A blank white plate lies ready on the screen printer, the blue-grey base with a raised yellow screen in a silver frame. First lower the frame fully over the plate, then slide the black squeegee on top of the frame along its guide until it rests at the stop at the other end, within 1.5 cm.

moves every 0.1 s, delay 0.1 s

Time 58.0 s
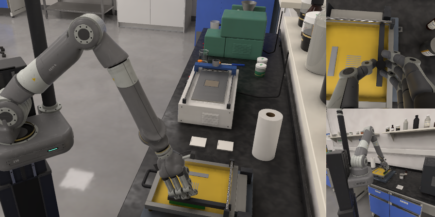C530 R524731500547588489478500403019t500478676i530511675m500520679r470509675e441587522

R490480497t500499499i500504500m500505500r500504500
R486471500t500499499i500505500m500505500r500505500
R483464502t500492499i500516502m500511500r500518502
R481458504t500482499i500522502m500518499r500522502
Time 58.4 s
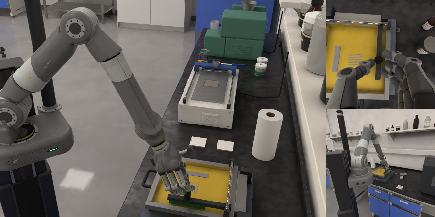C530 R521723499547587489477500403027t500473676i530514675m500523679r470513675e434580520

R479455504t500478499i500528502m500521499r500530502
R480458505t500484499i500521501e457474478
R482464504t500492500i500513501e462480480
R487472502t500497500r500506500e471486488
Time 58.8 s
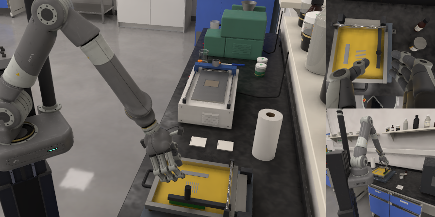C530 R511702502548587489477500403068t500453675i530542677m500545678r470543678e412566512

R491482503i500503500
R495491502
Ri500501500
hold
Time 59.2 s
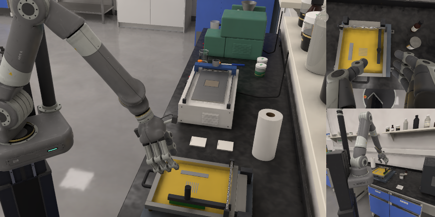C530 R507695502547587489477500403071t500452676i530546678m500546678r470546678e407563511

hold
hold
hold
R500500500
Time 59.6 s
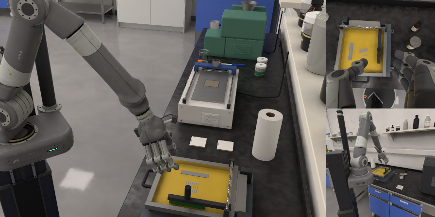C530 R507696502547588489477500403071t500452676i530547678m500546678r470546678e407563510

hold
hold
hold
hold
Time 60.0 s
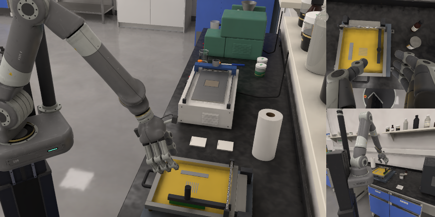C530 R508696502547588489477500403071t500452676i530547678m500546678r470546678e407563510

hold
hold
hold
hold
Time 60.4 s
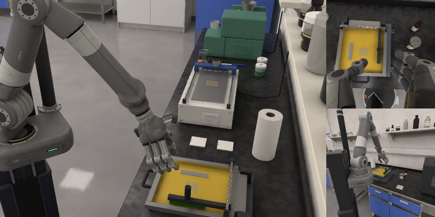C530 R508696502547588489477500403071t500452676i530547678m500546678r470546678e407563510

done
